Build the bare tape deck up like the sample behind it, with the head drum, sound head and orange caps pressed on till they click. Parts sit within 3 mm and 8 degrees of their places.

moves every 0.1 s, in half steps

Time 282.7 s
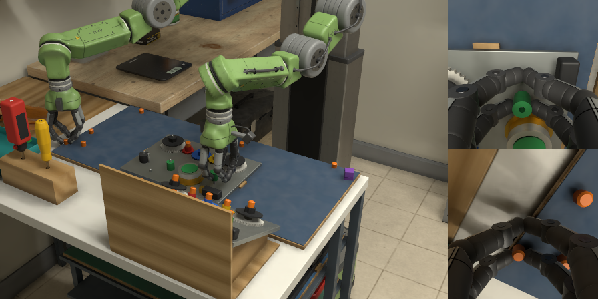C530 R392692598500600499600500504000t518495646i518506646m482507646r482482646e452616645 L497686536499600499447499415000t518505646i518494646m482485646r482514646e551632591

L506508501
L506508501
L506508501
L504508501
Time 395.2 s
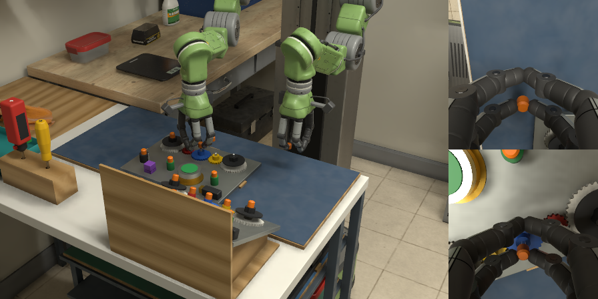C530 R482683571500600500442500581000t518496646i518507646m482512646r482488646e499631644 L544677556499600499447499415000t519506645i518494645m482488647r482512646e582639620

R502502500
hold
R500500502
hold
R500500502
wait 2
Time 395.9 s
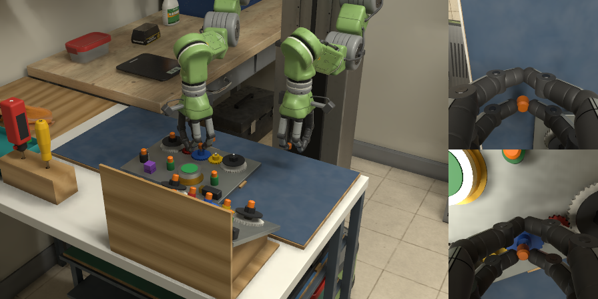C530 R482684570500600500442500581000t518496646i518507646m482512646r482488646e499632644 L544677556499600499447499415000t519506645i518494645m482488647r482512646e582639620

hold
R499498504
R499498506
hold
R499500504
hold
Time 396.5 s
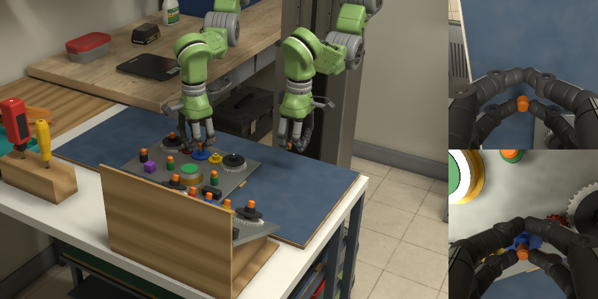C530 R482684571500600500442500581000t518496646i518507646m482512646r482488646e499632645 L544677556499600499447499415000t519506645i518494645m482488647r482512646e582639620

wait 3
R502500500
hold
hold
R500502502
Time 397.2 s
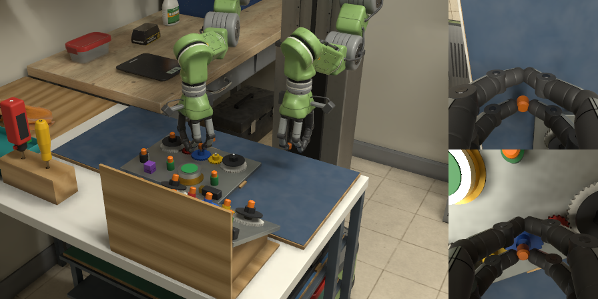C530 R482684571500600500442500581000t518496646i518507646m482512646r482488646e499632644 L544677556499600499447499415000t519506645i518494645m482488647r482512646e582639620

hold
R499502504
hold
R501504504
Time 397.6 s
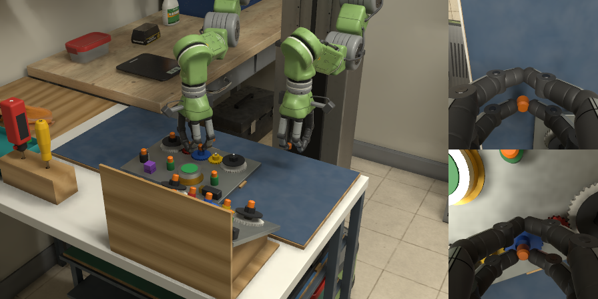C530 R482685571500600500442500581000t518496646i518507646m482512646r482488646e499632645 L544677556499600499447499415000t519506645i518494645m482488647r482512646e582639620

R502504502
hold
R500500502
R500502502
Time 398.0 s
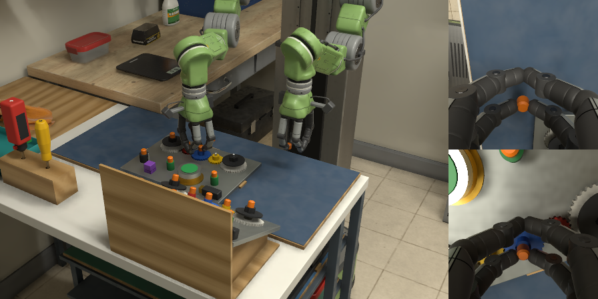C530 R482685571500600500442500581000t518496646i518507646m482512646r482488646e499632645 L544677556499600499447499415000t519506645i518494645m482488647r482512646e582639620

hold
hold
hold
R500502502
hold
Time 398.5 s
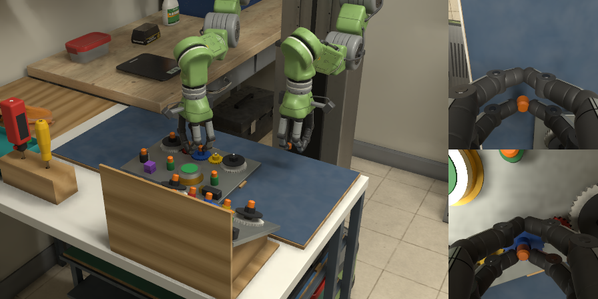C530 R482686571500600500442500581000t518496646i518507646m482512646r482488646e499632645 L544677556499600499447499415000t519506645i518494645m482488647r482512646e582639620

Rt500504497i500492495m500491496r500509496
Rt500492500i500504499m500501499r500500499
Rt500485501i500512501m500508501r500493501
Rt500486501i500513501m500508501r500492501
Rm500508501r500492501
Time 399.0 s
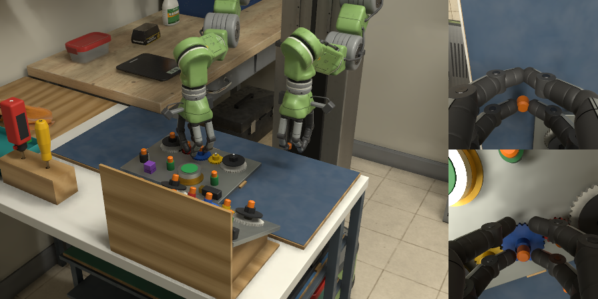C530 R482686571500600501442500581016t518483647i518516646m482517646r482483646e499632645 L544677556499600499447499415000t519506645i518494645m482488647r482512646e582639620

Rm500503500r500497500
hold
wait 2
R500498502
R500494502
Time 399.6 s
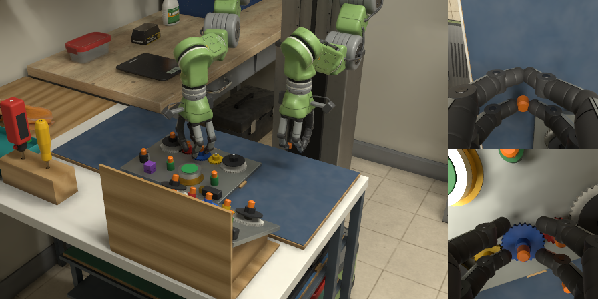C530 R482686571500600500442500581024t518480647i518520646m482520647r482480646e499632645 L544677556499600499447499415000t519506645i518494645m482488647r482512646e582639620

R500490502
R500486502
R500484502
R500488502
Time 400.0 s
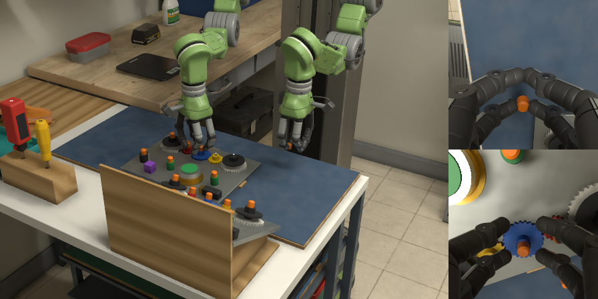C530 R482684571500600500442500581024t518480647i518520646m482520647r482480646e499632644 L544677556499600499447499415000t519506645i518494645m482488647r482512646e582639620

R500492502
hold
R500496502
R500498502
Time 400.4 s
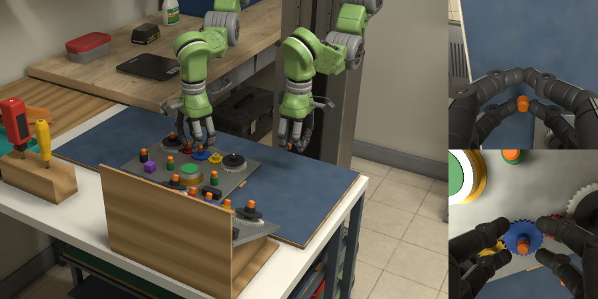C530 R481682571500600500442500581024t518480647i518520646m482520647r482480646e499631644 L544677556499600499447499415000t519506645i518494645m482488647r482512646e582639620

hold
Rt500503500i500498500m500497500r500502500
Rt500505500i500496500m500495500r500504500
Rt500505500i500496500r500504500
Rt500505500i500496500m500495500r500504500
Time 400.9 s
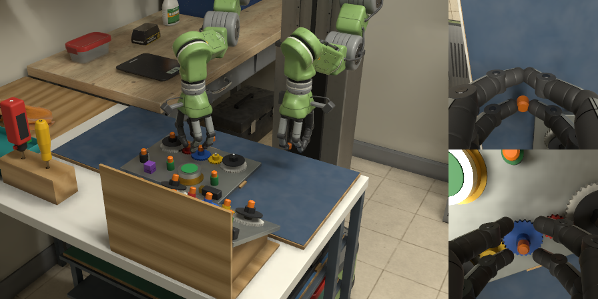C530 R481683571500600500442500581017t518485647i518517646m482516647r482483646e499631644 L544677556499600499447499415000t519506645i518494645m482488647r482512646e582639620

Rt500505500i500496500m500495500r500504500
Rt500505500i500496500m500495500r500504500
Rt500505500i500495500m500495500r500504500
Rt500505500i500495500m500495500r500504500
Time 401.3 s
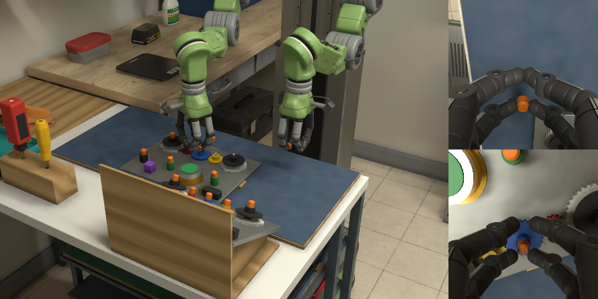C530 R481683571500600500442500581006t518491647i518513646m482511647r482487646e499631644 L544677556499600499447499415000t519506645i518494645m482488647r482512646e582639620

Rt500505500i500495500m500495500r500504500
Rt500504500i500495500m500495500r500504500
Ri500495500m500496500r500504500
R500498500i500495500m500499500r500505500
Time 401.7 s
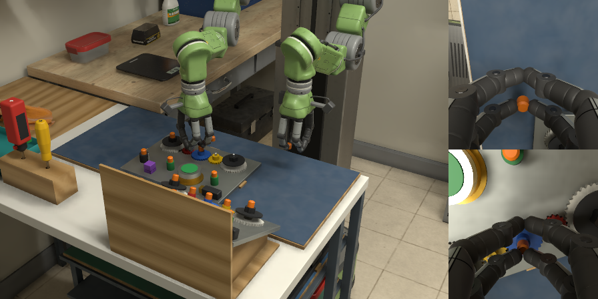C530 R481682571500600500442500581000t518495647i518508647m482507647r482491646e499631644 L544677556499600499447499415000t519506645i518494645m482488647r482512646e582639620

Rm500500499r500505500
Rt500505498i500494497m500493497r500504498 L500498502
Rt500507496i500491495m500489495r500507496
hold
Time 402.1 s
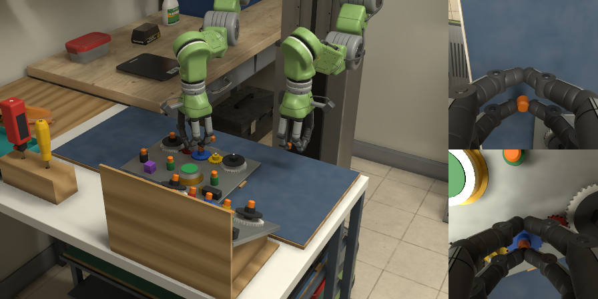C530 R481682570500600500442500581000t518495647i518507647m482507647r482494646e499631644 L544677556499600499447499415000t519506645i518494645m482488647r482512646e582639620

hold
hold
hold
hold
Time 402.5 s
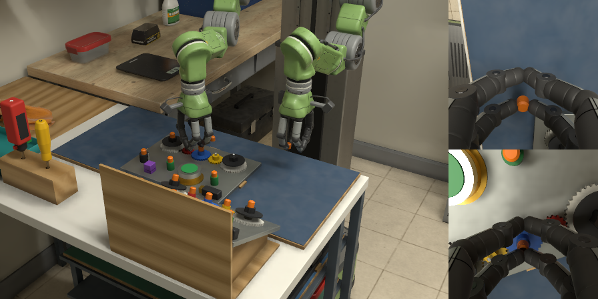C530 R481682570500600500442500581000t518495646i518507647m482507647r482494646e499631644 L544677557499600499447499415000t519506645i518494645m482488647r482512646e582639620

R502502500
R500504502
R502504502
R502506502
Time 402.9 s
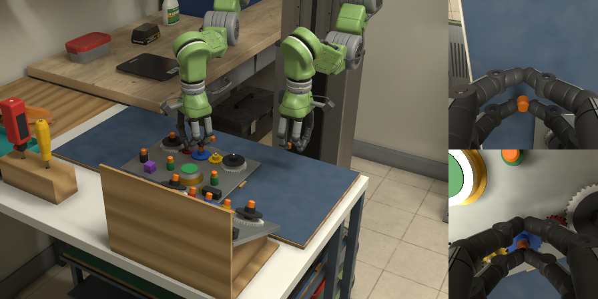C530 R481683570500600500442500581000t518495646i518507647m482507647r482494645e499631644 L544677557499600499447499415000t519506645i518494645m482488647r482512646e582639620

R502508502
hold
R500510502
hold
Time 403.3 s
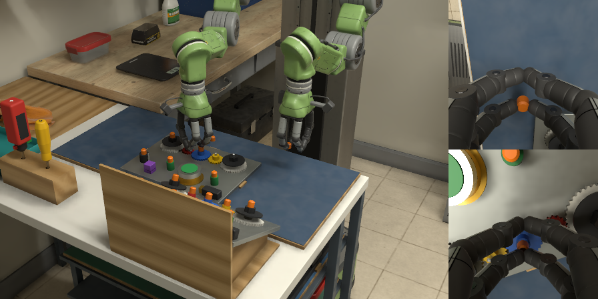C530 R481683570500600500442500581000t518495646i518507647m482507646r482494645e498631644 L544677557499600499447499415000t519506645i518494645m482488647r482512646e582639620

R502512502r500505498
hold
R500512502
R502514502
hold
R502516502
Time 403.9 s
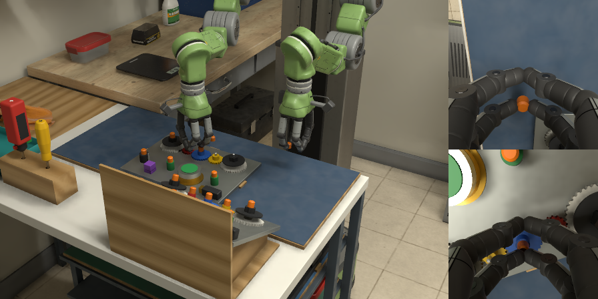C530 R481683570500600500442500581000t518495646i518507647m482507646r482495645e498631644 L544677557499600499447499415000t519506645i518494645m482488647r482512646e582639620

R502518502
R500500500500500500500
hold
hold
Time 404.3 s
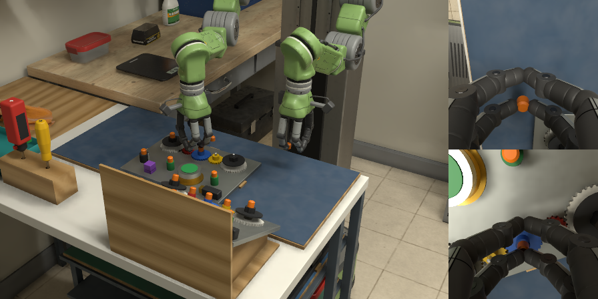C530 R481683570501600501441500581000t518495646i518507647m482507646r482494645e498631643 L544677556499600499447499415000t519506645i518494645m482488647r482512646e582639620

hold
hold
hold
R500500502500500500500
hold
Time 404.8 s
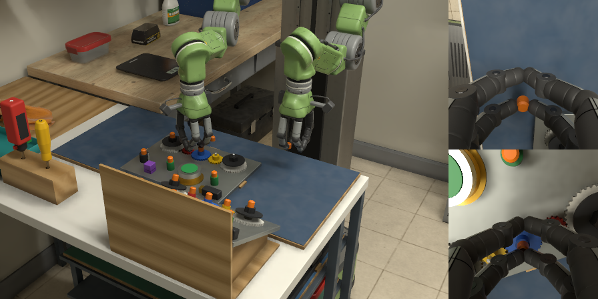C530 R481683570501600501441500581000t518495646i518507647m482506646r482494645e498631644 L544677557499600499447499415000t519506645i518494645m482488647r482512646e582639620

hold
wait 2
R502500500t500503498i500494497m500494497r500503498
R504500501498500502500t500495500i500503499m500503499r500495500
Rt500487500i500511500m500511500r500488501
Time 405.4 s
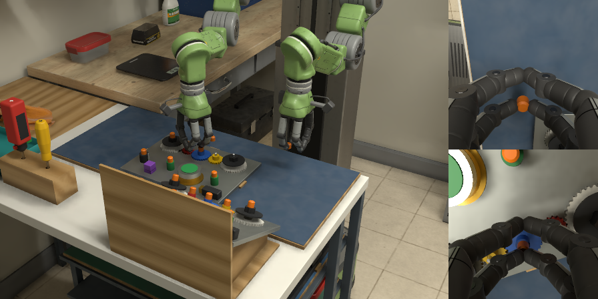C530 R481683570500600500441500581000t518494646i518507646m482507646r482493645e499631644 L544677557499600499447499415000t519506645i518494645m482488647r482512646e582639620

Rt500487500i500512500m500513500r500487501
Ri500510501m500511501
hold
Rm500502500
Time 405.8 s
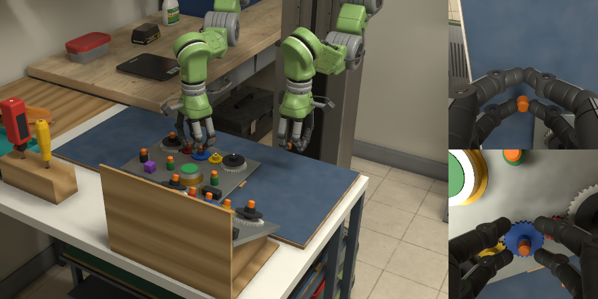C530 R481683570500600500441500581021t518481646i518518646m482519646r482481646e499631644 L544677556499600499447499415000t519506645i518494645m482488647r482512646e582639620

hold
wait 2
R500502502
R500506502
R501508504
